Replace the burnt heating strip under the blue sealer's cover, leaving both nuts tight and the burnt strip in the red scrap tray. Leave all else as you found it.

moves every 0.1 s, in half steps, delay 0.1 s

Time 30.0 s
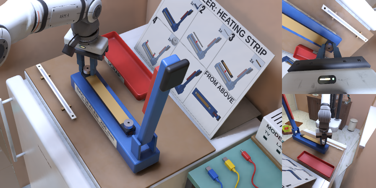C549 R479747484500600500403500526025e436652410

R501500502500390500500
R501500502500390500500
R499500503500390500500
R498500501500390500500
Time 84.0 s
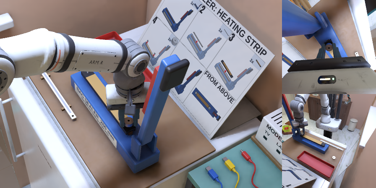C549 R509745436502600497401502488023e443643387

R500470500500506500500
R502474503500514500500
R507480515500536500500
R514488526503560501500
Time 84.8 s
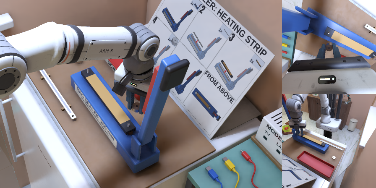C549 R515742447501600497415502553023e447647392

R533550560503602498500
R525556548503602498500
R517564534504598500500
R511566521503590501500
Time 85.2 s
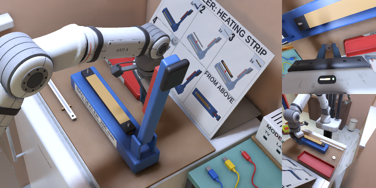C549 R521753459500600498472502596023e456657402

R505556508502572499500
R501542502502550499500
R499530498502526499500
R501522497500510500517
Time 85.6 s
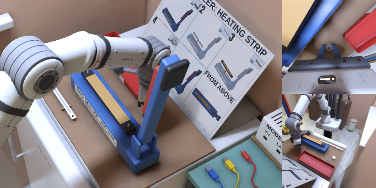C549 R522764461500600500518500598023e460663406

R501512497500502500500
R499504498
hold
hold
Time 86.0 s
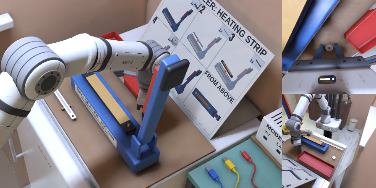C549 R522766461500600500520500598040e461664406

hold
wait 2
R500486500500500500504
R499472498
R497450499
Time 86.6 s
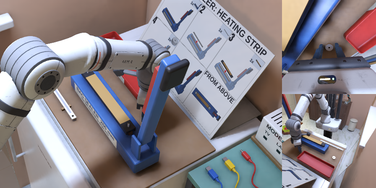C549 R522765461500600500520500598040e461663406

R494434499500502500500
R483416503500508500500
R467408507500520500500
R440424517500538500500
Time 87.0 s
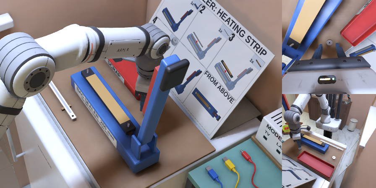C549 R520750461500600500524500597044e457658403

R415452527500554500500
R401478531500564500500
R400490529501566502500
R408492527501562502500
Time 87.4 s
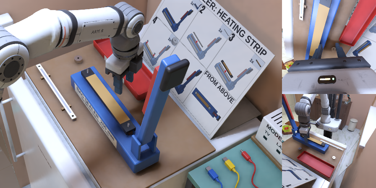C549 R502741467501600500559500581044e446651401

R421492528500554500500
R443494522498538501500
R464496513499524503500
R484498505501512502500
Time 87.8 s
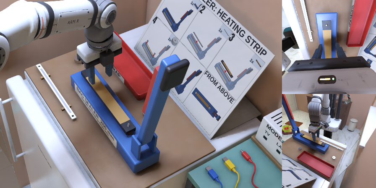C549 R487740472500600499583500556044e438647401

hold
hold
R500500500
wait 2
R499514498
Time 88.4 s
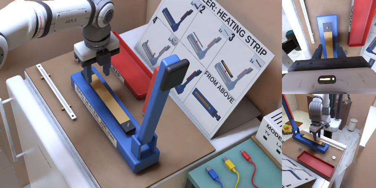C549 R486740472500600500584500554044e437647401

R499528498
R500540500
R499544503
R498538501
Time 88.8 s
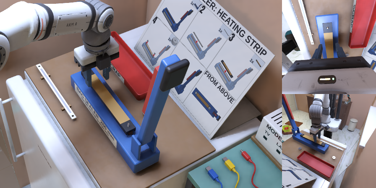C549 R486745472500600500584500554044e438648402

R497526499
R499512498
hold
hold
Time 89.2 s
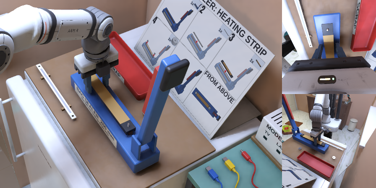C549 R486751472500600500584500554044e439649404

R500500500500500500460
R500500500500500500460
R500500500500500500460
R500498500500500500465
